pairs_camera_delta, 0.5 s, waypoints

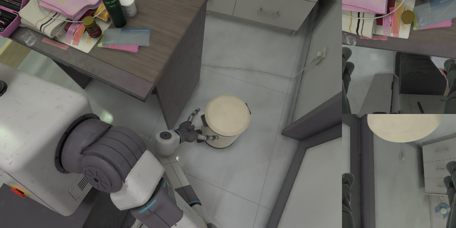R 158 47 894, 77 -27 57, -53 -77 35, 126, tips 0 -75 146, 12 74 147, -12 74 147. L -389 -412 517, 8 36 93, 92 34 -21, 126, tips 0 75 145, 12 -74 147, -12 -74 147. Camera 1402, -9 -36 -93

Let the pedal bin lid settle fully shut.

done
